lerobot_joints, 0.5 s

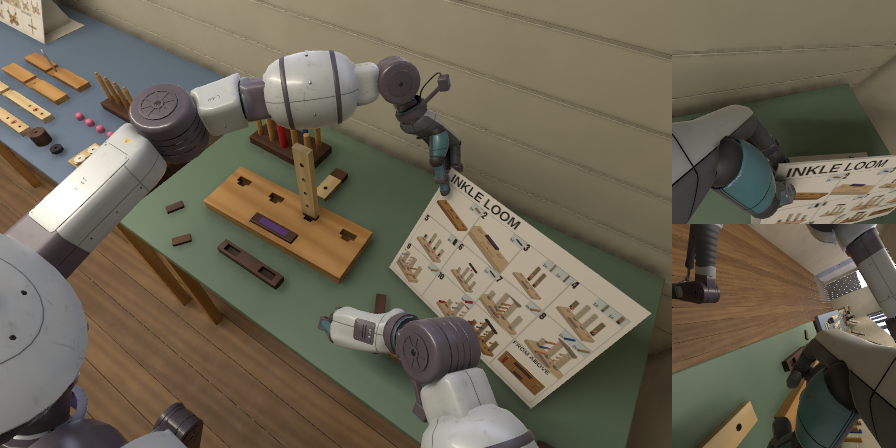R joints 97 83 -54 133 119 -58 -81, 533 -229 917, 45 21 -87, -41 91 1, 25, tips 24 26 134, 25 90 135, 9 55 92. L joints 137 7 -95 55 124 -65 53, 870 -231 1009, -56 -55 -62, -82 23 53, 0, tips 21 -46 153, 30 -65 153, 5 -65 154. Torso joints 278. Base. Camera 291 -370 1637, 46 36 -81, 58 -81 -3
{"right_j1.pos": 97.0, "right_j2.pos": 83.0, "right_j3.pos": -53.8, "right_j4.pos": 133.4, "right_j5.pos": 119.0, "right_j6.pos": -58.4, "right_j7.pos": -80.6, "right_grip.pos": 21, "right_thumb_x.pos": 23.8, "right_thumb_y.pos": 26.4, "right_thumb_z.pos": 133.8, "right_index_x.pos": 24.7, "right_index_y.pos": 89.6, "right_index_z.pos": 135.4, "right_middle_x.pos": 8.7, "right_middle_y.pos": 54.5, "right_middle_z.pos": 92.5, "left_j1.pos": 136.6, "left_j2.pos": 7.3, "left_j3.pos": -95.1, "left_j4.pos": 55.1, "left_j5.pos": 123.6, "left_j6.pos": -65.2, "left_j7.pos": 52.7, "left_grip.pos": 0, "left_thumb_x.pos": 21.4, "left_thumb_y.pos": -46.3, "left_thumb_z.pos": 152.5, "left_index_x.pos": 29.7, "left_index_y.pos": -64.8, "left_index_z.pos": 153.5, "left_middle_x.pos": 5.3, "left_middle_y.pos": -65.5, "left_middle_z.pos": 154.0, "t1.pos": 277.9, "forward.pos": 0.0, "left.pos": 0.0, "turn_left.pos": 0.0}

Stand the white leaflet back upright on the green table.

{"right_j1.pos": 97.0, "right_j2.pos": 83.0, "right_j3.pos": -53.8, "right_j4.pos": 133.4, "right_j5.pos": 119.0, "right_j6.pos": -58.4, "right_j7.pos": -80.6, "right_grip.pos": 21, "right_thumb_x.pos": 23.7, "right_thumb_y.pos": 26.7, "right_thumb_z.pos": 133.8, "right_index_x.pos": 24.5, "right_index_y.pos": 89.6, "right_index_z.pos": 135.5, "right_middle_x.pos": 8.7, "right_middle_y.pos": 53.8, "right_middle_z.pos": 92.2, "left_j1.pos": 136.6, "left_j2.pos": 7.3, "left_j3.pos": -95.1, "left_j4.pos": 55.1, "left_j5.pos": 123.5, "left_j6.pos": -65.2, "left_j7.pos": 52.7, "left_grip.pos": 15, "left_thumb_x.pos": 21.2, "left_thumb_y.pos": -35.4, "left_thumb_z.pos": 152.7, "left_index_x.pos": 29.8, "left_index_y.pos": -77.0, "left_index_z.pos": 154.5, "left_middle_x.pos": 5.3, "left_middle_y.pos": -78.7, "left_middle_z.pos": 154.1, "t1.pos": 277.9, "forward.pos": 0.2, "left.pos": 0.0, "turn_left.pos": 0.0}
